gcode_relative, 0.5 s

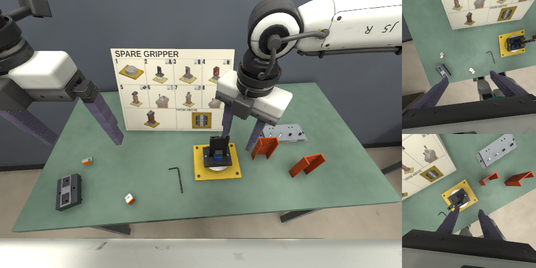R 385 -95 998, -1 0 -100, -59 -81 1, 58. L 333 238 1079, 0 0 -100, 0 -100 0, 128. Base. Head 0 54. Camera 143 0 1356, 58 0 -81, 0 -100 0

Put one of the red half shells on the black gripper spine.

T1 G91 G1 X13.3 Y-32.2 Z-4.1 A-0.3 B-0.4 C-37.3 S72.9
